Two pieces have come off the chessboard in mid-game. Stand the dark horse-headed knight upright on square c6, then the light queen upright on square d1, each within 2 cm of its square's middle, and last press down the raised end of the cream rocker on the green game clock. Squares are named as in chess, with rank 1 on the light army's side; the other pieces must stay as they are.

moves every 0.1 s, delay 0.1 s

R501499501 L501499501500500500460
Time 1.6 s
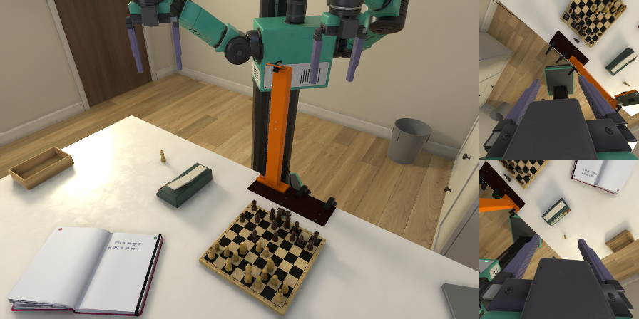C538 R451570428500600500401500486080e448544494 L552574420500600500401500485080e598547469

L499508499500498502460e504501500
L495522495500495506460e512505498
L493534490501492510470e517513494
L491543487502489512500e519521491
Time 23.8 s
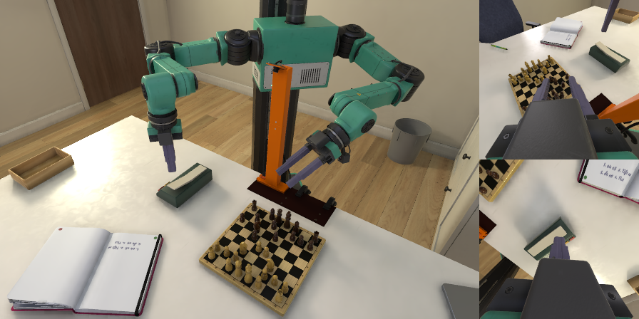C538 R451635412500600499401500485000e438582486 L525627392422553466460500592040e623595467

hold
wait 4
R501499500
hold
hold
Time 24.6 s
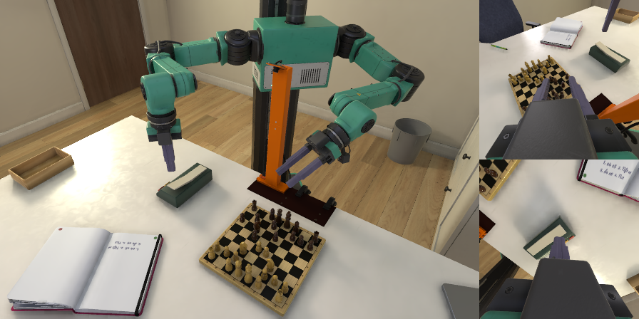C538 R451635412500600500401500485000e438582486 L525627392422553466460500592040e623595467

hold
R501511502
R501522502500501500500
R501526502
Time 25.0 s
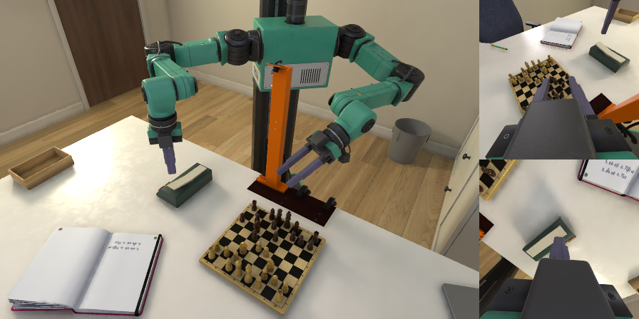C538 R451639413500600500401500485000e438583486 L525627392422553466460500592040e623595467

R501525502
R501520502
R500515501
R500511501
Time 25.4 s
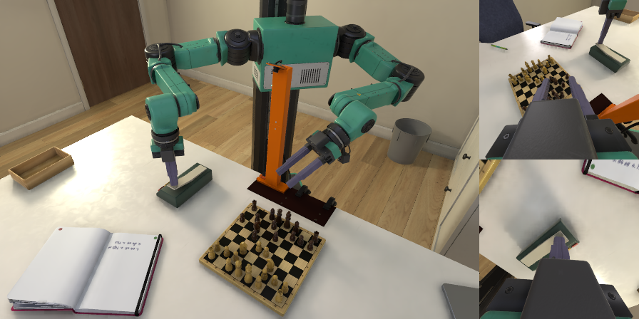C538 R451649413500600500401500486000e438584486 L525627392422553466460500592040e623595467

R501509501
hold
R501500501
hold
hold
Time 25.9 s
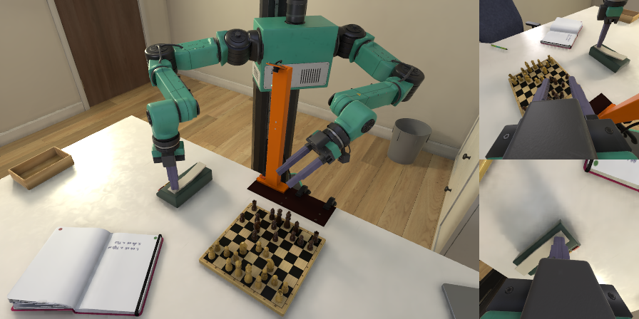C538 R451652413500600500401500486000e438585486 L525627392422553466460500592040e623595467

R501487501
R501473501500500500540
R501462501500500500540
R501456502500500500540
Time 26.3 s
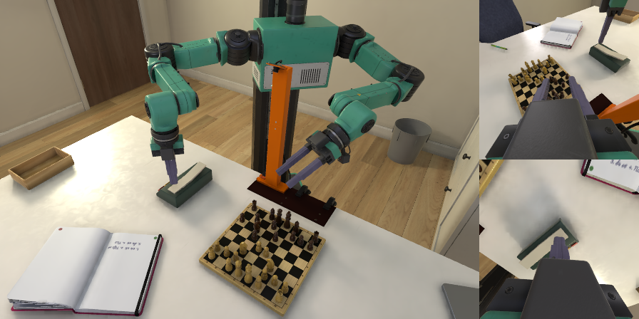C538 R451645413500600500401500486000e438584487 L525627392422553466460500592040e623595467

R500455501500500500540
R501457501501500500540
R501465501501500500537e503496491
R501474501e503495493 Le500499500
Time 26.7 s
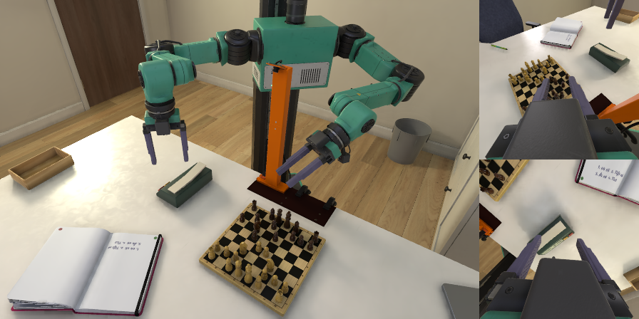C538 R451626413500600500401500486080e438582485 L525627392422553466460500592040e623595467

R501486501
hold
hold
hold
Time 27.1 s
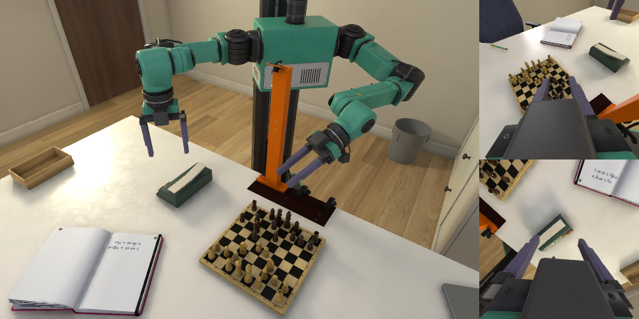C538 R451621413500600500401500486080e439581484 L525627392422553466460500592040e623595467

hold
hold
hold
hold
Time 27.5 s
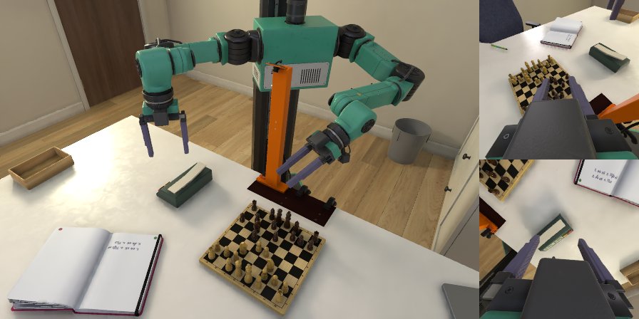C538 R451621413500600500401500486080e439581484 L525627392422553466460500592040e623595467

hold
hold
hold
hold
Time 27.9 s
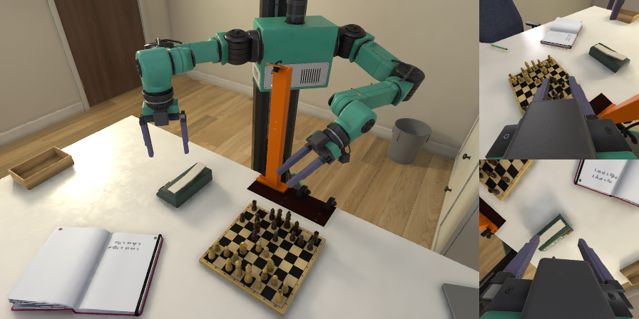C538 R451621413500600500401500486080e439581484 L525627392422553466460500592040e623595467

done
